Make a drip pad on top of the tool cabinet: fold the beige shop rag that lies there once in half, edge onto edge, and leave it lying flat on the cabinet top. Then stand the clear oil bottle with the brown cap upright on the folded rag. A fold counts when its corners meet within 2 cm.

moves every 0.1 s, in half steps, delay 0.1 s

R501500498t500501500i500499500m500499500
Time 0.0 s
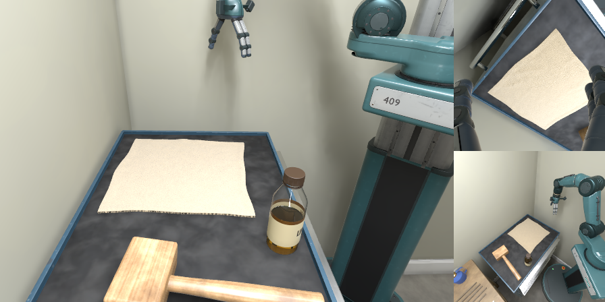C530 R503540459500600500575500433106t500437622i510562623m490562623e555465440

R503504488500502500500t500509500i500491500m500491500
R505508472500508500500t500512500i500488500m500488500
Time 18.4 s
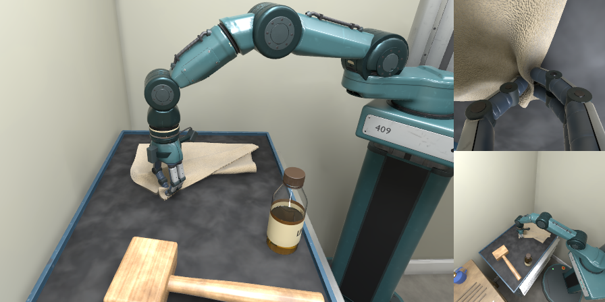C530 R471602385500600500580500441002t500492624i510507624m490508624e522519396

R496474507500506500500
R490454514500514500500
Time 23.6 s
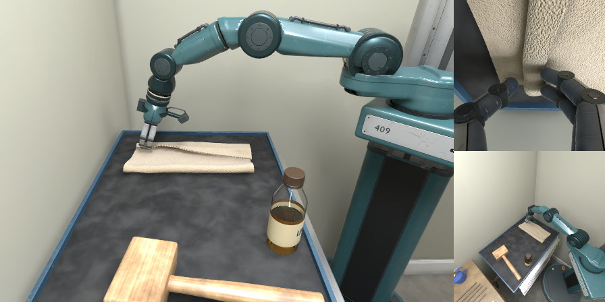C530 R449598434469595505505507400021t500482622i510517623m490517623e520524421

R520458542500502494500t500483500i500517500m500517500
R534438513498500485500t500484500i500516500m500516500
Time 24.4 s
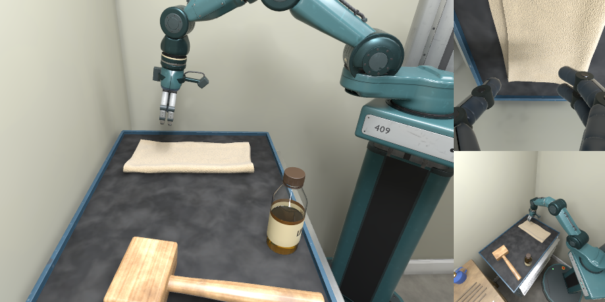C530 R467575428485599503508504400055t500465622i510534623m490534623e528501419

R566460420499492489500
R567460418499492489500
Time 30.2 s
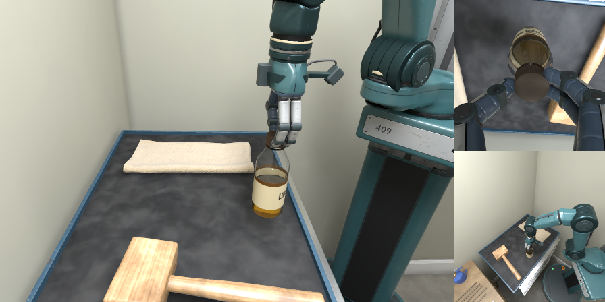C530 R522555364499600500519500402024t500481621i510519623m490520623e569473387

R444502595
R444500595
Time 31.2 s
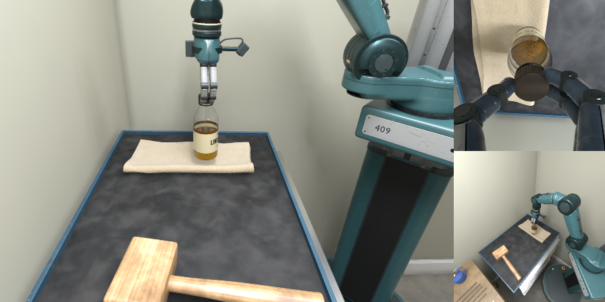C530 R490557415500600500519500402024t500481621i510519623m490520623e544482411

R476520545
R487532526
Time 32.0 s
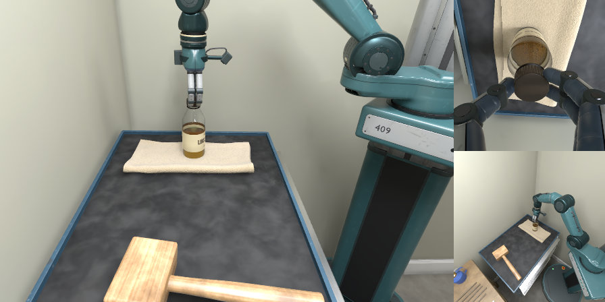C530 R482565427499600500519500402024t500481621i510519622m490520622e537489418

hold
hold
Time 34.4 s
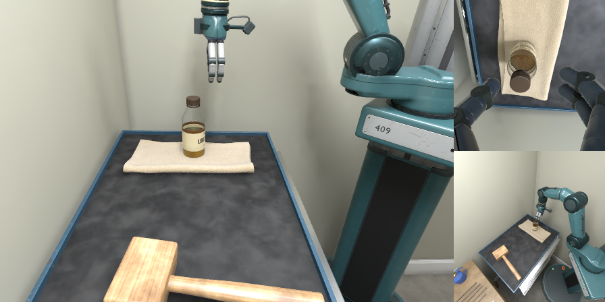C530 R497546425499600500519500402056t500464622i510534623m490535623e554477415

R519490497
hold
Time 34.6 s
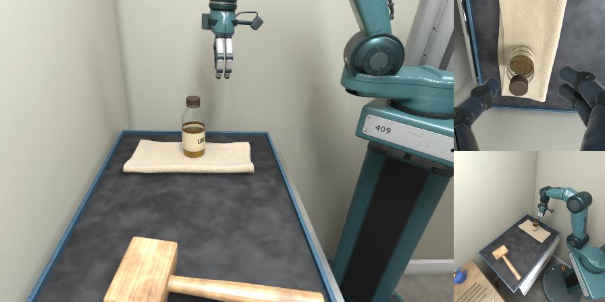C530 R499544424499600500519500402056t500464622i510534623m490535623e555476415

hold
R502498501
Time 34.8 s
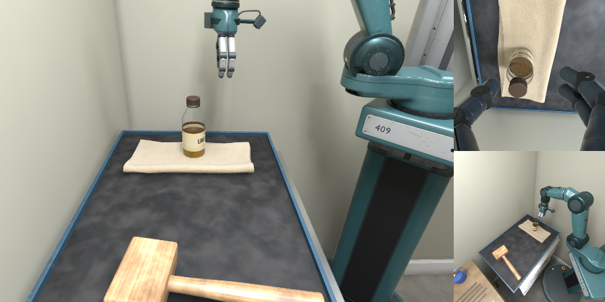C530 R500544424499600500519500402056t500464622i510534623m490535623e556476415

hold
hold
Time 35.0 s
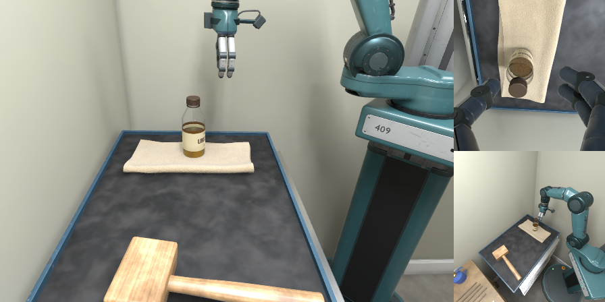C530 R500544424499600500519500402056t500464622i510534623m490535623e556476415

hold
hold
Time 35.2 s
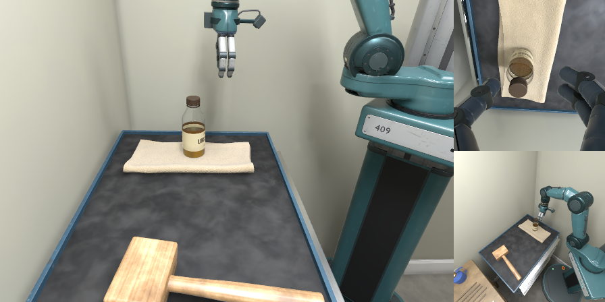C530 R500544424499600500519500402056t500464622i510534623m490535623e556476415

hold
hold
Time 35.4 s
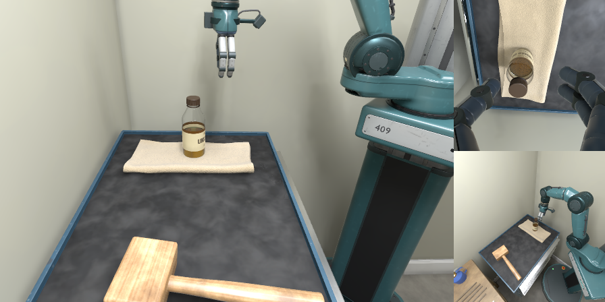C530 R500544424499600500519500402056t500464622i510534623m490535623e556476415

hold
hold
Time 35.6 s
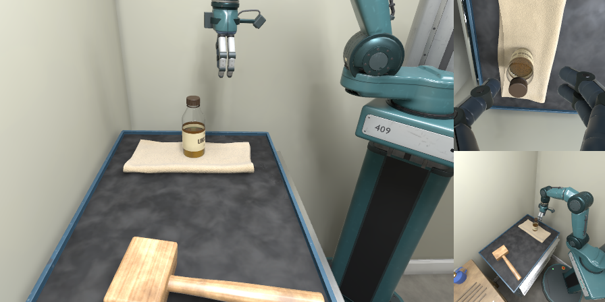C530 R500544424499600500519500402056t500464622i510534623m490535623e556476415

done
